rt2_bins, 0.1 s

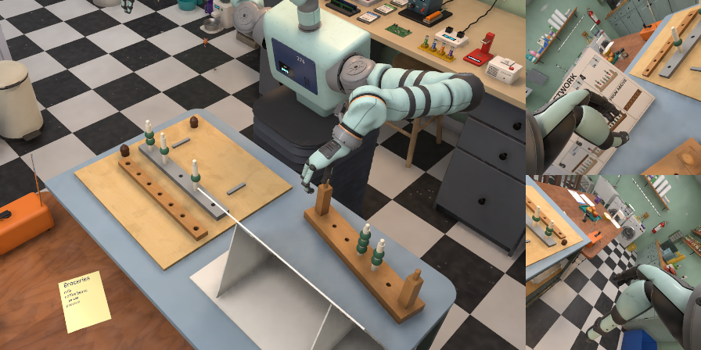R 411 -375 293, 0 0 -100, 100 0 0, 81, tips 13 -10 103, 18 89 104, 3 90 105. L 478 425 197, 3 1 -100, -99 13 -2, 30, tips 12 -18 104, 18 -61 106, 3 -60 105. Base. Camera 1132 942 993, -50 -53 -69, -75 66 4

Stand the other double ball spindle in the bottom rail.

0 128 128 128 128 128 128 0 128 128 128 128 128 128 128 128 128 132 112 129 128 128 128 161 128 128 128 128 128 128 128 128 128 128 128 128
